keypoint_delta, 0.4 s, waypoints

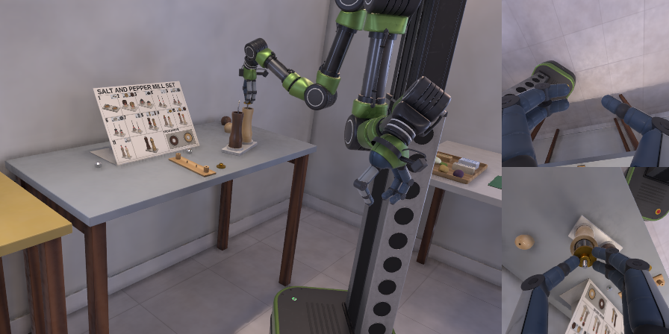R 22 388 1913, 4 100 0, 32 -1 -95, 18, tips 0 -17 144, 12 18 146, -12 17 146. L 310 372 851, 0 100 0, -87 0 -48, 42, tips 0 30 129, 12 -29 131, -12 -29 131. Base. Camera 605, 3 35 94, 100 -9 0

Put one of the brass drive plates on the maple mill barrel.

R502512501505499486496499514t500509497i500493497m500493498 L500500500496500498504500502t500500500i500500500m500500500 B500500500
